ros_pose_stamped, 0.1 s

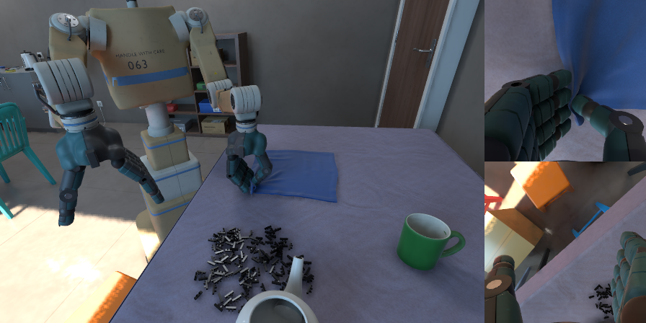R 646 -264 153, 0 0 -100, 0 100 0, 156, tips 0 -96 181, 43 93 184, 14 93 184, -14 93 184, -43 93 184. L 609 123 39, -5 0 -100, 70 71 -3, 0, tips 0 24 178, 43 -1 182, 14 -1 182, -14 -1 182, -43 -1 182. Camera 1206 -224 490, -77 42 -49, 51 86 -7
right_pose: {position: {x: 0.6458, y: -0.2635, z: 0.1531}, orientation: {x: -0.001, y: -1.000, z: 0.000, w: 0.000}}
right_gripper: {position: 0.1564}
right_thumb: {thumb_x: 0.0000, thumb_y: -0.0958, thumb_z: 0.1806}
right_index: {index_x: 0.0427, index_y: 0.0929, index_z: 0.1837}
right_middle: {middle_x: 0.0142, middle_y: 0.0929, middle_z: 0.1837}
right_ring: {ring_x: -0.0142, ring_y: 0.0929, ring_z: 0.1837}
right_little: {little_x: -0.0427, little_y: 0.0929, little_z: 0.1837}
left_pose: {position: {x: 0.6090, y: 0.1233, z: 0.0391}, orientation: {x: -0.380, y: -0.925, z: 0.007, w: 0.022}}
left_gripper: {position: 0.0000}
left_thumb: {thumb_x: 0.0000, thumb_y: 0.0241, thumb_z: 0.1783}
left_index: {index_x: 0.0427, index_y: -0.0011, index_z: 0.1821}
left_middle: {middle_x: 0.0142, middle_y: -0.0011, middle_z: 0.1821}
left_ring: {ring_x: -0.0142, ring_y: -0.0011, ring_z: 0.1821}
left_little: {little_x: -0.0427, little_y: -0.0010, little_z: 0.1821}

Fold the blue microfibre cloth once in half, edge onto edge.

right_pose: {position: {x: 0.6459, y: -0.2632, z: 0.1531}, orientation: {x: -0.001, y: -1.000, z: 0.001, w: 0.000}}
left_pose: {position: {x: 0.6093, y: 0.1238, z: 0.0391}, orientation: {x: -0.380, y: -0.925, z: 0.008, w: 0.021}}
left_thumb: {thumb_x: 0.0000, thumb_y: 0.0091, thumb_z: 0.1731}
left_index: {index_x: 0.0427, index_y: 0.0044, index_z: 0.1798}
left_middle: {middle_x: 0.0142, middle_y: 0.0043, middle_z: 0.1798}
left_ring: {ring_x: -0.0142, ring_y: 0.0043, ring_z: 0.1798}
left_little: {little_x: -0.0427, little_y: 0.0044, little_z: 0.1798}
